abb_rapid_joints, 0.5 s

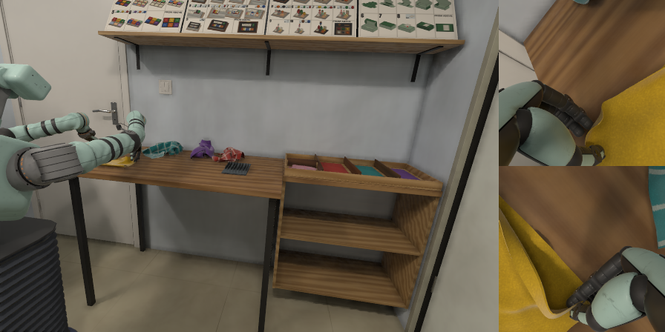R joints 112 33 -54 41 130 -138 85, 676 -116 823, -67 0 -74, 74 -1 -67, 0, tips 7 36 103, 15 40 105, 3 46 106. L joints 102 46 -53 85 94 -110 91, 689 91 820, -12 0 -99, -99 1 12, 20, tips 13 -24 104, 17 -56 105, 3 -58 105. Torso joints 54. Base. Camera -438 -869 1158, 96 13 -27, 15 -99 6
T_ROB_R: MoveAbsJ [112.3,32.7,-53.8,41.4,130.5,-138.4,85.0], vmax, fine, tool0;
T_ROB_R: g_MoveTo 0.0;
T_ROB_R: Set_thumb [6.7,35.6,102.8];
T_ROB_R: Set_index [14.9,40.2,104.5];
T_ROB_R: Set_middle [2.6,46.0,105.6];
T_ROB_L: MoveAbsJ [102.3,45.6,-52.8,85.1,94.0,-109.9,91.3], vmax, fine, tool0;
T_ROB_L: g_MoveTo 20.1;
T_ROB_L: Set_thumb [13.0,-24.0,103.9];
T_ROB_L: Set_index [17.5,-55.9,104.9];
T_ROB_L: Set_middle [3.4,-57.5,105.0];
Set_torso [53.9];
Set_base [0.0,0.0,0.0];

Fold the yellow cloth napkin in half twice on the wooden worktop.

T_ROB_R: Set_thumb [14.6,52.3,95.9];
T_ROB_R: Set_index [16.6,29.3,99.6];
T_ROB_R: Set_middle [3.6,38.3,101.8];
T_ROB_L: MoveAbsJ [101.7,45.4,-52.8,86.3,90.3,-108.2,91.4], vmax, fine, tool0;
T_ROB_L: g_MoveTo 12.4;
T_ROB_L: Set_thumb [13.1,-27.5,104.2];
T_ROB_L: Set_index [17.5,-51.3,105.4];
T_ROB_L: Set_middle [3.4,-51.9,105.3];
Set_base [-0.1,0.0,0.0];
